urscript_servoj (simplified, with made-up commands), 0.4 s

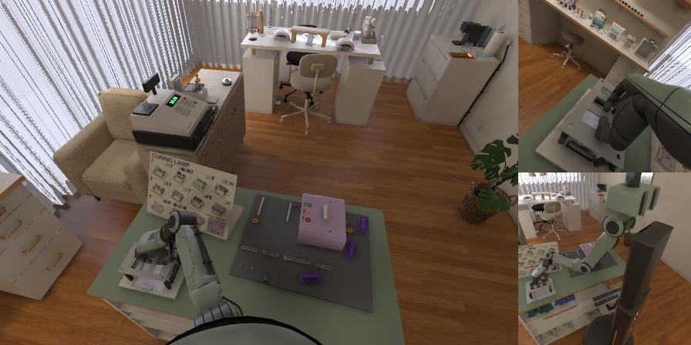R joints -17 21 69 39 -74 -60, 570 297 101, -10 10 -99, 28 96 7, 5, tips 23 39 129, 24 71 131, 8 54 76, -13 52 67. Torso joints 838. Base. Camera 110 -13 990, 69 -11 -72, -16 -99 0
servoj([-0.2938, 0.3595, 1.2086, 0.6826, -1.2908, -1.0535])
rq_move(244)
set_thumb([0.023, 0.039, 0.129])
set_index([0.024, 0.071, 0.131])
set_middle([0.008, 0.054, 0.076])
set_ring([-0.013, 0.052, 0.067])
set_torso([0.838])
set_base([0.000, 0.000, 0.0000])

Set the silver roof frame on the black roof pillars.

servoj([-0.2935, 0.3601, 1.1970, 0.6859, -1.2813, -1.0619])
rq_move(255)
set_thumb([0.023, 0.046, 0.125])
set_index([0.025, 0.065, 0.128])
set_middle([0.008, 0.054, 0.077])
set_base([0.000, 0.000, -0.0002])
